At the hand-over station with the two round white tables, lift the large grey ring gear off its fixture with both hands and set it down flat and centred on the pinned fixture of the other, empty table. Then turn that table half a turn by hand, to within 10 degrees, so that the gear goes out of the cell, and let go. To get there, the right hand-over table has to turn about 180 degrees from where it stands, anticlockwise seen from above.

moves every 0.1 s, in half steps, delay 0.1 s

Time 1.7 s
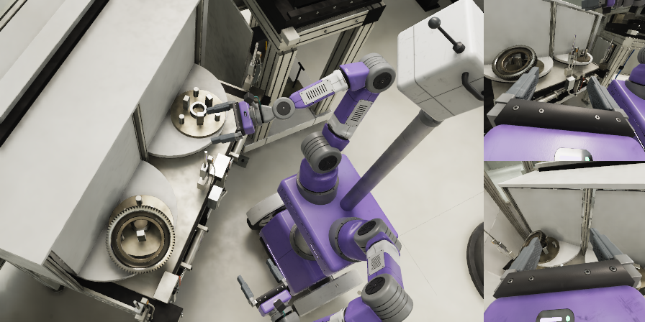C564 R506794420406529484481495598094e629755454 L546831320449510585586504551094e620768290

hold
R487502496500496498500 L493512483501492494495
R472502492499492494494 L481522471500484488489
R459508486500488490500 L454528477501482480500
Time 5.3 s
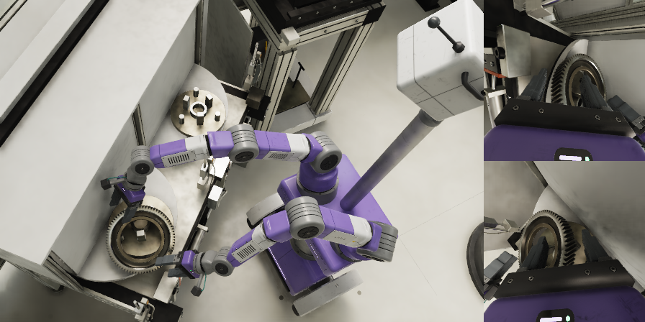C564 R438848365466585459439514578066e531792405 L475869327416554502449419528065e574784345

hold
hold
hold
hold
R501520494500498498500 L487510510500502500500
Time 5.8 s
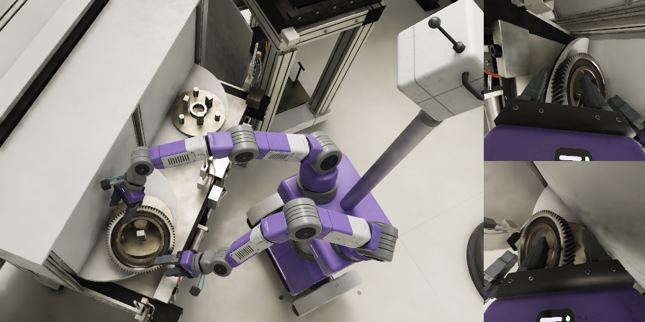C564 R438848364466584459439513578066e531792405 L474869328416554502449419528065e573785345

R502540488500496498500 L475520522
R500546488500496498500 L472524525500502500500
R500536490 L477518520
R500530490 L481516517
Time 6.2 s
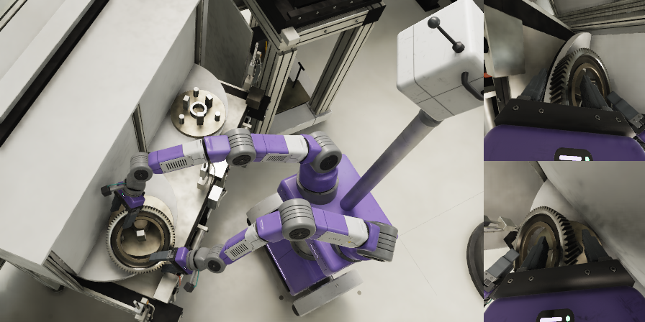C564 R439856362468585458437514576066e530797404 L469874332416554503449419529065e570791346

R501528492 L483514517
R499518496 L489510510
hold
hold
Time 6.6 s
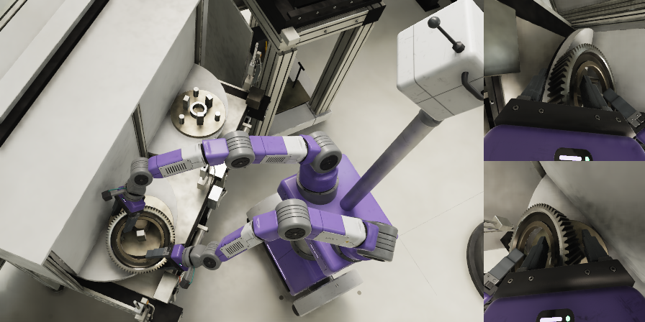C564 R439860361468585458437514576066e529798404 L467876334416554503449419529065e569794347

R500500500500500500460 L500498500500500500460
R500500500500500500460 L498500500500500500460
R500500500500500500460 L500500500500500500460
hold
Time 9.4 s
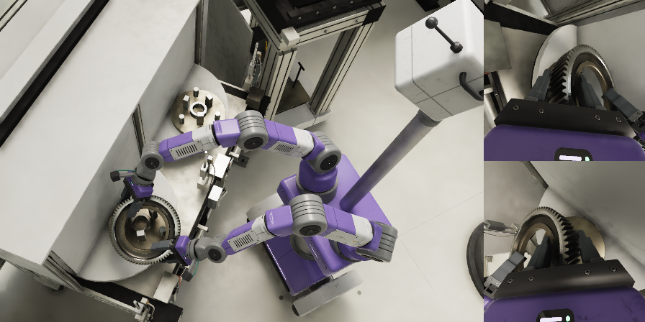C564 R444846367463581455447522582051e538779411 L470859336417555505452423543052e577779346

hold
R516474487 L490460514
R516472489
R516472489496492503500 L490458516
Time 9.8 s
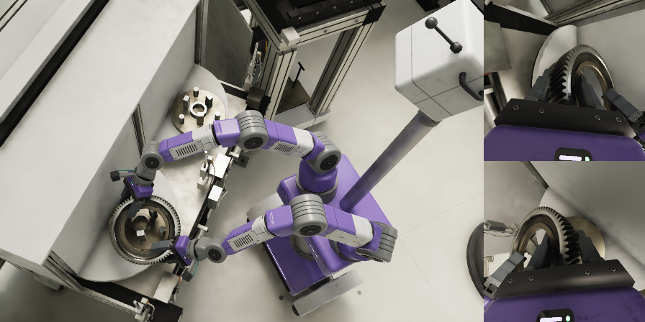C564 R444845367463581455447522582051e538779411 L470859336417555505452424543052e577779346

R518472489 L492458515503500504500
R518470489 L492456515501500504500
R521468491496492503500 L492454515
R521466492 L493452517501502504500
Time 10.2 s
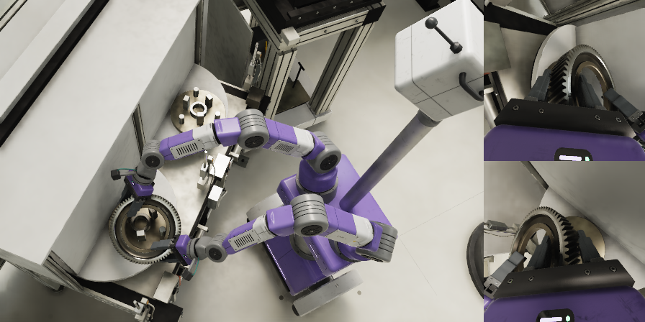C564 R445845368463581454448522582051e538778412 L471857337417555505452424544052e578778346

R523462492494494503500 L495448517
R525460494 L495446519499502506500
R526458496492494503500 L497442521499502506500
R529452501490496504500 L498434525497504505500
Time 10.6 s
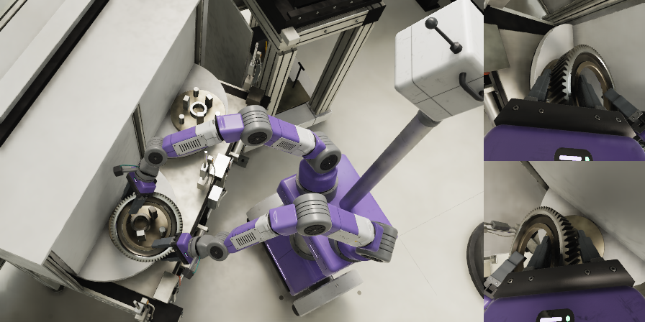C564 R447841370461579453450525583051e541775414 L472853338417555505453425548052e580775346

R533448505488498504500 L500428526495506505500
R538440512485500505500 L503418532491508508500
R542432521481502507500 L506408538487512508500
R548422535477506508500 L508396549483516509500
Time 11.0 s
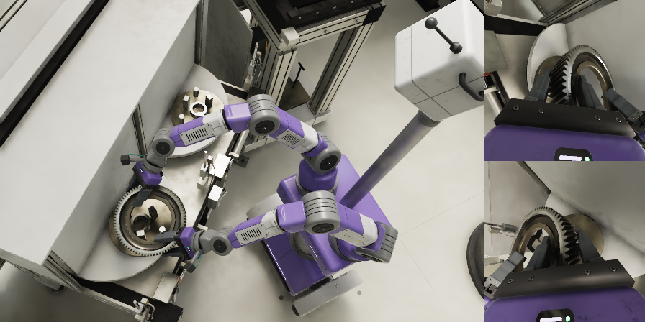C564 R451835376457574449455531584051e547767422 L474844341417555506458429556052e585769346

R554416544475508508500 L512386559480518511500
R557414551473508510500 L513382569478518514500
R556416558473508510500 L515386579480518513500
R551420563477506510500 L516394587482518513500
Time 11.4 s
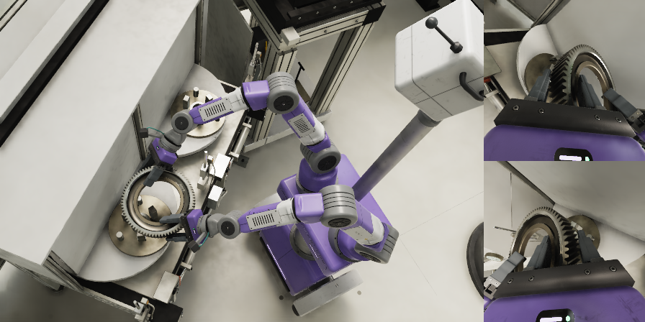C564 R460822391446562443464544582051e561757436 L478826352415552508469439573052e595760348

R547424563481504509500 L519402592486514510500
R544432570487502506500 L520416600491512508500
R541440574491502506500 L522428608495510507500
R539450579495502505500 L522440612499510506500
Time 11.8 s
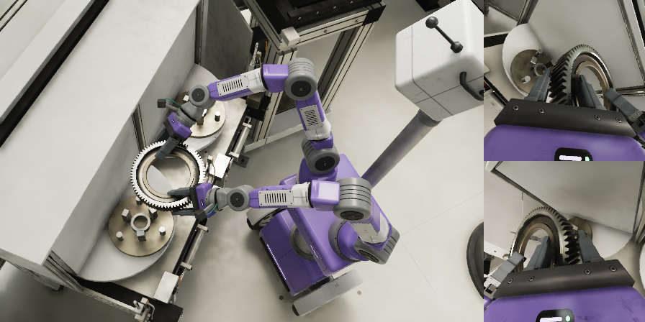C564 R468812412440556442470551580051e573753443 L483813372414551510477445581052e602756352

R538458581497502505500 L523450614503512506500
R538464581499504504500 L521458614503514506500
R540468581499506504500 L520462612503514504500
R542472580499510506500 L520466612503516506500
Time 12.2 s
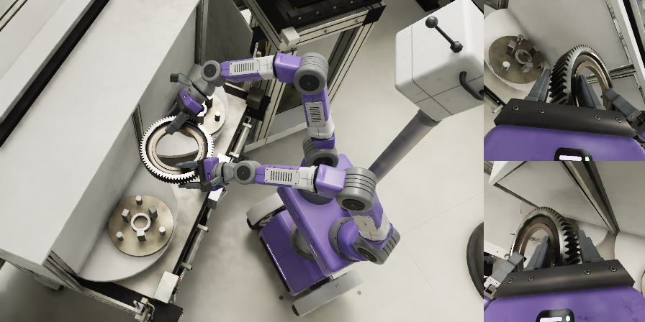C564 R475810434437556447476552582051e581751447 L487810392415551517483445582051e604755358

R542476580499510508500 L522468612501518506500
R542478580499512508500 L522470612501520508500
R542478582499514508500 L520470612503520508500
R542482582501514506500 L523472614503522508500
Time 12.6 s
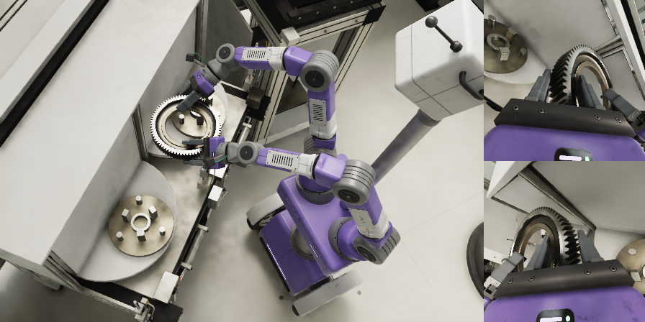C564 R483810455430554454486552584051e587750449 L490810413417549527495445584051e603758364

R542484580499514506500 L522472612503520506500
R540488581501514506500 L524476612503520506500
R538492581501512506500 L524482612503518506500
R535506579501512504500 L520496610505518505500
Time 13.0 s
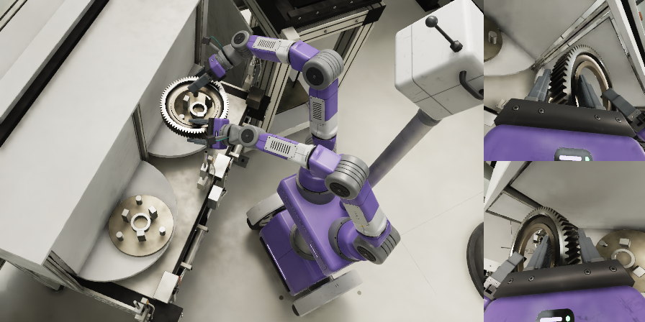C564 R492813477424554463495552585051e587751450 L493812434421549536505446584051e600762370

R530524574503514504500 L515512605505520503500
R526542563503518504500 L507530594505524503500
R523552553503520504500 L500540585505526503500
R522558547503522504500 L497544582505526505500
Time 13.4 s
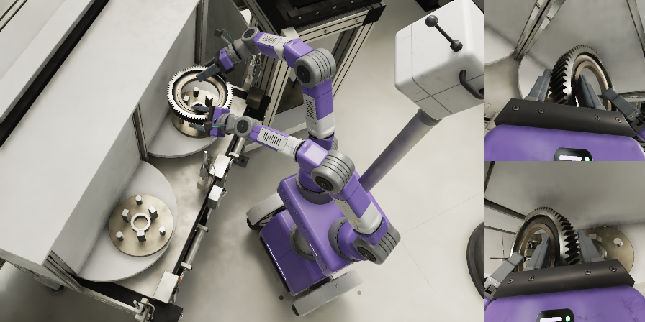C564 R497825492420554474508552585051e581754453 L492825449427549547516445582051e591772376

R520560545501522506500 L497544580503526506500
R519562540501520504500 L496546576503526506500
R513560530503518504500 L497546565505524507500
R509550517503512506500 L498538549505518507500
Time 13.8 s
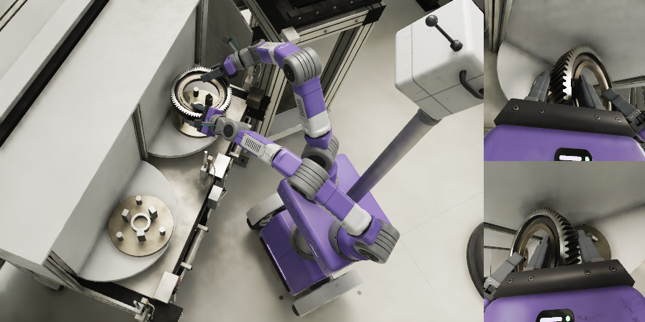C564 R501845504416554490523552582051e572760458 L489845463437549560531445577051e578791376

R503538508501506506500 L500524538505512507500
R500522500501502504500 L502506526
R497508492 L503492518505504505500
R496490488 L504476513
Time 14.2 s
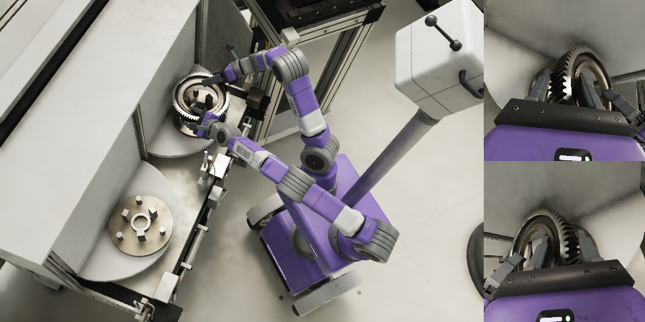C564 R502853506416554493526552581051e566766461 L488853466439549562534445576051e575801378

R496480487
L506464513503502506500
hold
R496478487503496506500
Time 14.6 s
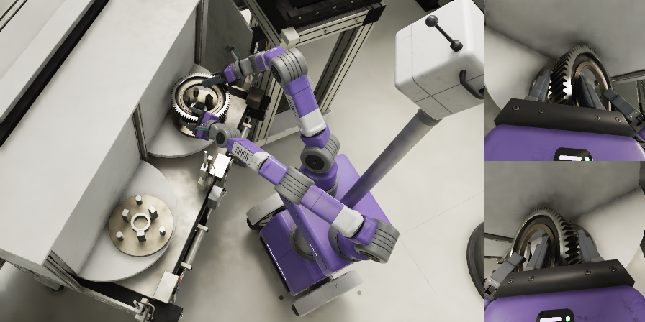C564 R502854506416554493527552581051e566766461 L488854466439548563535445576051e574802377

hold
hold
R494478487 L506466511
R492480487 L504468513
R492482489505496505500 L502472514505502505500
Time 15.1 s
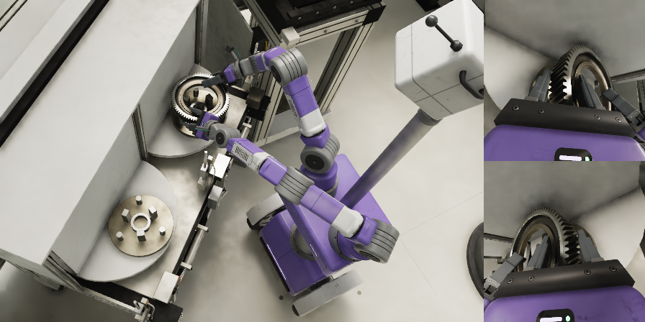C564 R502854506416554493527552581051e565766462 L488854466439548563535445576051e574802377

R490482489505498505500 L500474514
R490486487505498505500 L498476514505504505500
R490488489505498505500 L498480514505504505500
R490496487 L500486512
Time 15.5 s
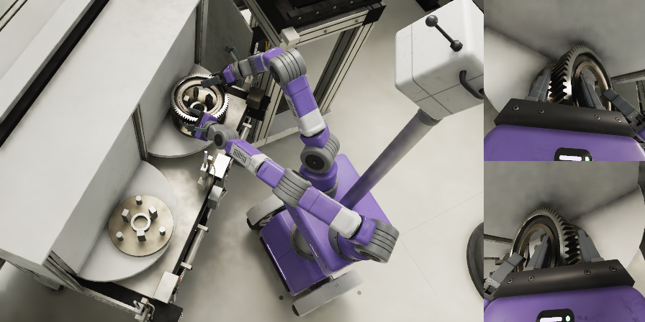C564 R501856507416554496528550582051e564767462 L487856466440547564536444575051e572808376

R492500489 L502490512505502505500
R494500489503496506500 L504490512
R496496488 L506486511
R496488487 L506476511
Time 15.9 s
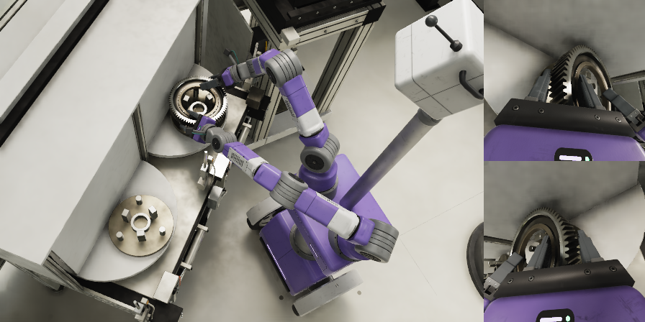C564 R500861507416554496528550582051e562770463 L486862467440547565536443574051e572811377

hold
hold
hold
R494480487 L506468511
R494484487 L506472511
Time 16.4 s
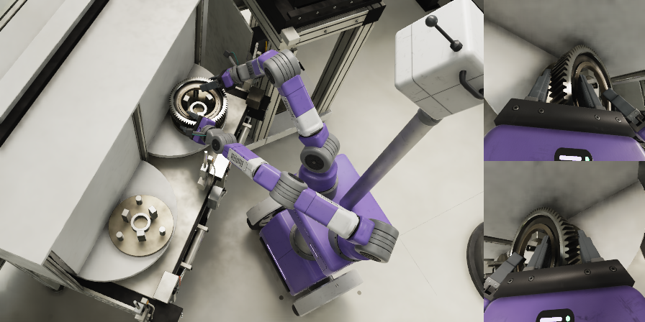C564 R501862507416554496528550582051e561771463 L486862467440547565536443574051e572811378

R496486488503496506500 L506476511
R496486488 L506476511
R496488487 L506478511
R494490489 L504480512
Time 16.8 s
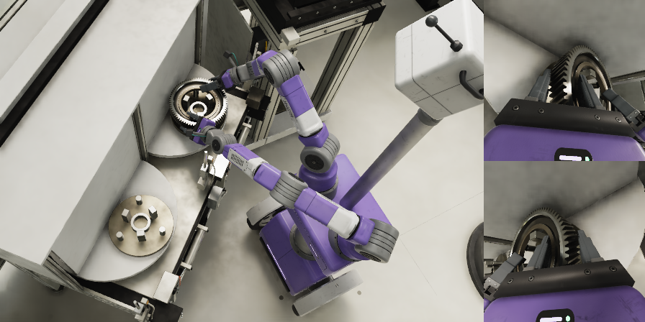C564 R501864507416554497529549582051e560772464 L486865467440546565536443574051e572812378

R494488489501496506500 L504478510
R496486490501496504500 L503478506501502504500
R497490494500498502500 L503486504500502502500
R499494496 L500492502500502500500
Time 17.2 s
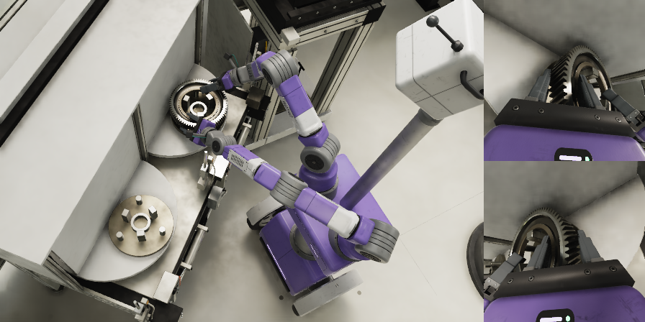C564 R501865507416554497529550582051e560773465 L486865467440546565536443574051e572814378

R500498498500500500500 L500498500
R500500500 L500502500500500500500
hold
R500502500
hold
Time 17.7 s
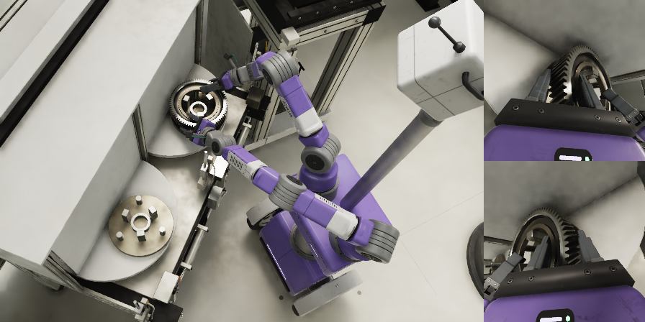C564 R501865507416554497529550582051e559773465 L486865467440546565536443574051e571816377

hold
R500502500500500500520 L500502500500500500520
hold
hold
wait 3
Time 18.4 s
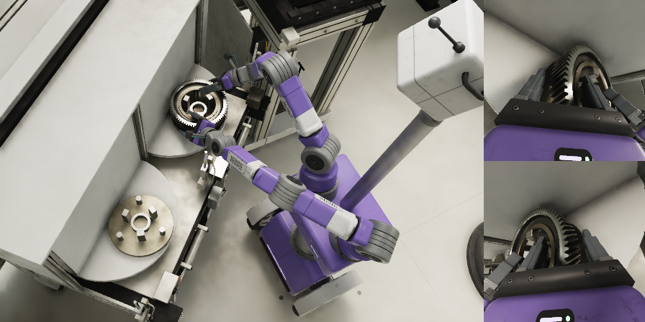C564 R501865507416554497529550582071e559774465 L486866467440546565536443574071e571816377

hold
hold
R503488504 L507482491
R506478509 L515464479
R506472513 L520452474498500500500
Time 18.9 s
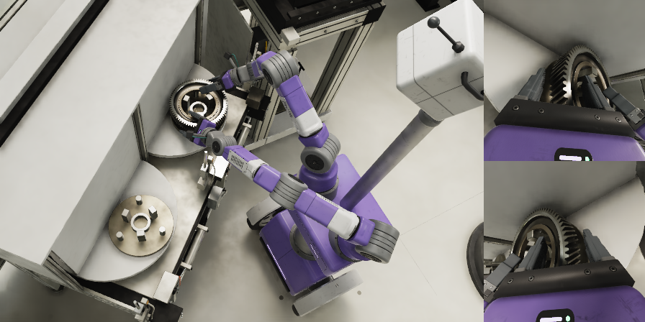C564 R502862508416554497529550582071e561772464 L488861464440546565536443574071e573807378

R507472515 L526454473496500499500
R507472515 L542448473493498495500
R507470515500500500496 L558438470491498493500
R501468520504500497500 L568434471489498492500
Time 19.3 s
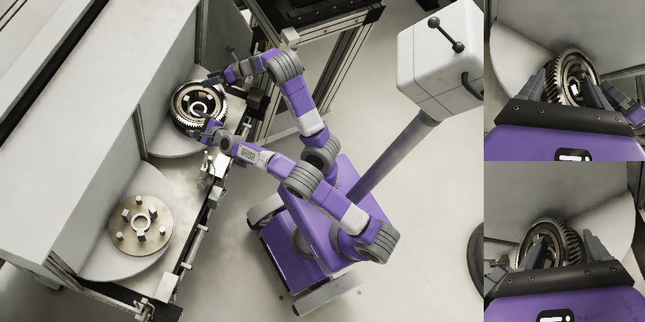C564 R503857511416554497529550582071e563770464 L496850458441550563534445576071e581786377

R492470524507498495469 L570436470487496492500
R482474527511496494500 L573436466487498492500
R477476532515496491465 L574440457485500492500
R475476534519496491500 L565450441483502495500
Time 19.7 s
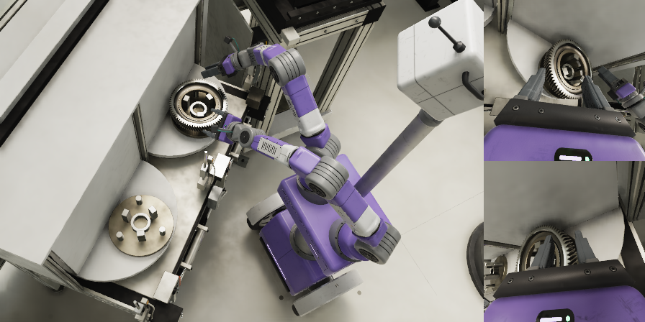C564 R500850518419558499529541586027e564768463 L512836450442559556529451582071e592768368

R480476538521496491480 L561460429483506497500
R487476543521496492500 L556470420483508497500e531456416
R491474544519496493494 L550476411482510499500
R495474545519496495500e490508500 L543484406482510501500
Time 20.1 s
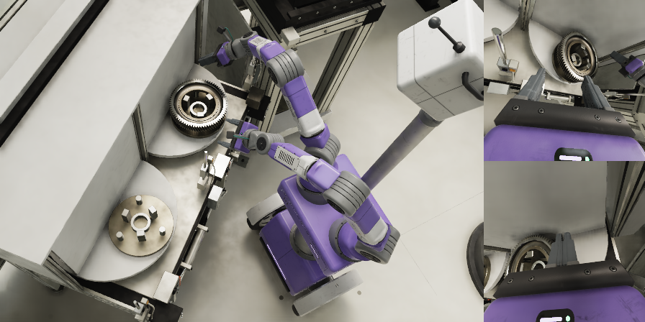C564 R496845527422563506528526593000e563769463 L524828432446567551533461586071e600757350

R497472545519496495500 L535488403484508501505
R497472545519496495500 L526492400484508501500
R500472547519498495500 L520496397484508503507
R499476543517498495500 L513500396486506502500
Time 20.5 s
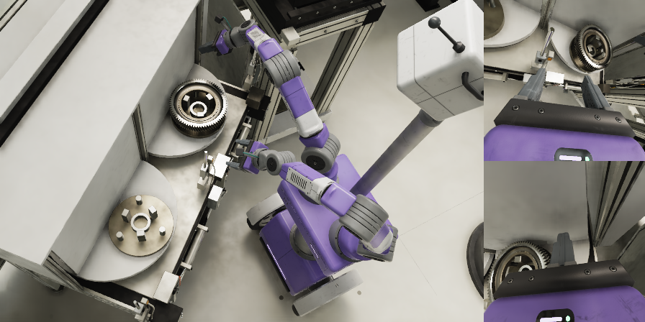C564 R496839537425565513526510596000e561771464 L530826409447571546538471588073e607753332

R494480537514498498500 L507504395486506502509
R488488528508498499500 L503506396488504502500
R486494516504500499500 L499508397488504502505
R483498509 L495510395488504502500
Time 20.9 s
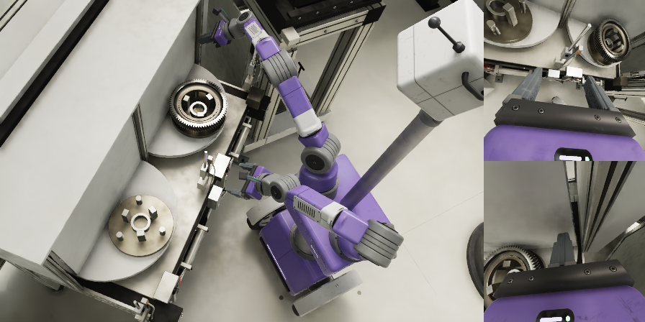C564 R493836543426565517525503597000e559775466 L531828383447575540541482589087e614754317

R483498507 L493512396490502502504
R483500505 L493510396490502504500
R485500507 L496510399490502504503
R485498507 L496510415492502501500
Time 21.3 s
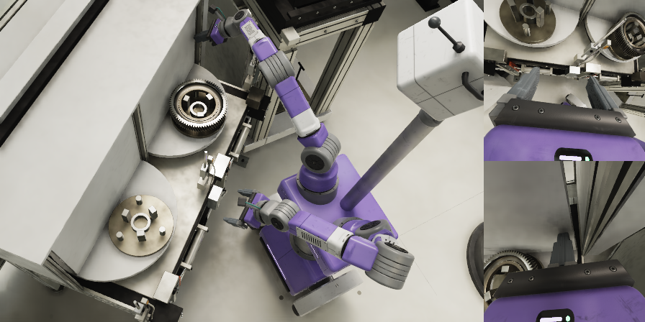C564 R490836544426565516525503597000e558777467 L530830363446576536543488590094e620756306

R485500507 L496508438492502501500
R483500507 L495504468
hold
hold
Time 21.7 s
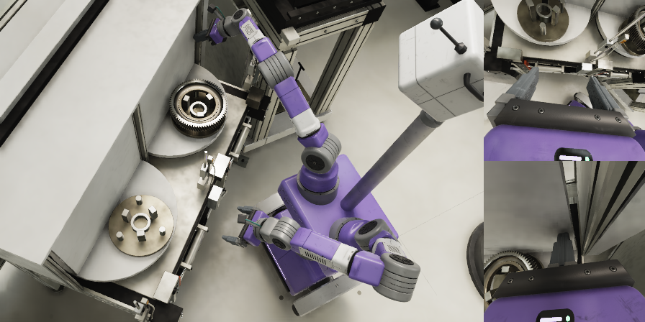C564 R490836544426566516524504597000e557778467 L529831355446577534544491590094e622758302

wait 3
L496502503
L494502503
hold
hold
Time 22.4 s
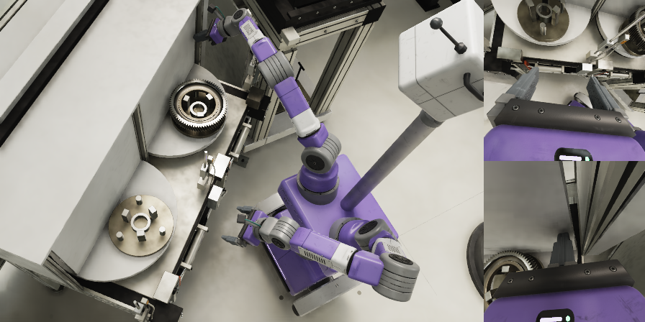C564 R490836544427566516524504597000e557778467 L529831355445577534544491590094e622758302

hold
R481498507503502506500
R479498509
R477498510503500506500
R475498510
